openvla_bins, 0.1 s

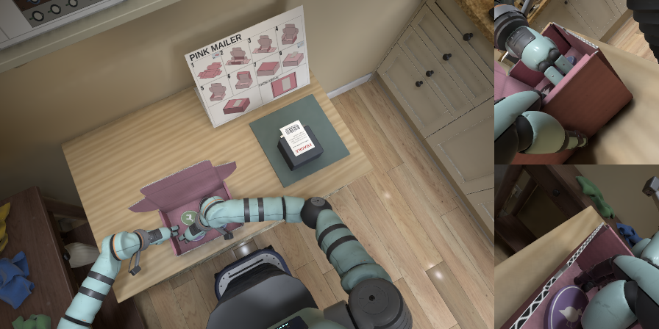R -170 239 1030, 0 27 96, -89 44 -13, 71, tips 13 -1 105, 18 83 106, 4 82 105. L -268 246 1025, 1 26 96, -89 45 -11, 5, tips 12 -46 103, 18 -64 105, 4 -65 104. Base. Camera 1940, 0 -27 -96

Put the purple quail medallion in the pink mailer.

128 128 128 128 128 128 222 128 128 128 128 127 128 128 128 128 128 128 128 128 128 128 0 128 132 130 128 126 129 128 128 128 128 128 128
